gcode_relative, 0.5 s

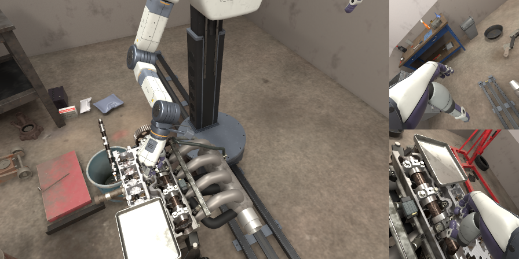R 431 -480 742, -1 0 -100, 51 -86 0, 7, tips 17 31 106, 18 63 108, 7 44 72, -10 39 63, -21 39 58. L 625 -13 1258, 0 0 -100, -100 0 0, 96, tips 15 12 123, 21 -106 124, 4 -106 125, -13 -107 122, -28 -104 102. Base. Camera 920 -562 1474, -61 29 -74, 44 90 -1

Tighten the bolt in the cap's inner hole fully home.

T1 G91 G1 X2.4 Y1.2 Z-0.7 A0.2 B-0.2 C51.1 S6.7
T1 M100 (middle) 0.0 -0.8 0.9
T1 M100 (ring) 0.1 1.0 1.4
T1 M100 (little) -0.2 0.3 1.1
